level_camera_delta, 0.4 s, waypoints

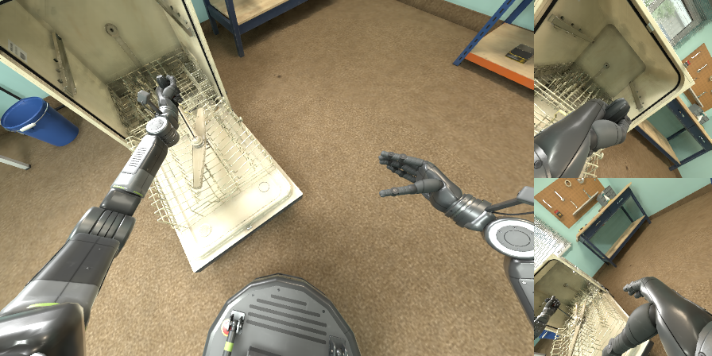R 248 425 191, -93 24 28, 32 15 94, 96, tips 15 -12 123, 21 106 124, 4 106 125, -13 107 122, -28 104 102. L -346 400 571, 53 7 84, 85 0 -53, 0, tips 36 -75 95, 21 -41 68, 6 -38 66, -10 -36 55, -21 -30 63. Camera 801, -10 91 41, 99 11 0

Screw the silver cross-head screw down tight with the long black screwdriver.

R500500500500500500500t500500500i500500500m500500500r500500500l500500500 L547505461500573500500t497492493i501500493m500498493r499498498l501500500
